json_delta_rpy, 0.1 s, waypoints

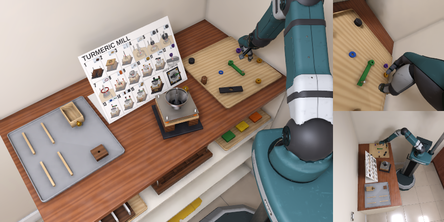R -29 -639 106, -29 -9 -95, 24 -97 1, 20, tips 15 22 124, 15 72 126, 7 43 74. Base. Camera 430 361 1029, -6 -62 -78, -99 11 -1

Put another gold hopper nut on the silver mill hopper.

{"arm": {"position": {"x": -53.6, "y": -27.7, "z": -18.7}, "rotation": {"roll": -1.5, "pitch": 6.4, "yaw": 2.4}, "grip": 0.23, "thumb": {"thumb_x": 0.0, "thumb_y": -1.0, "thumb_z": 1.0}, "index": {"index_x": 0.0, "index_y": 1.0, "index_z": 0.0}, "middle": {"middle_x": -0.1, "middle_y": 0.3, "middle_z": -0.7}}, "base": {"forward": 0.1, "left": 0.0, "turn_left": 0.0}}
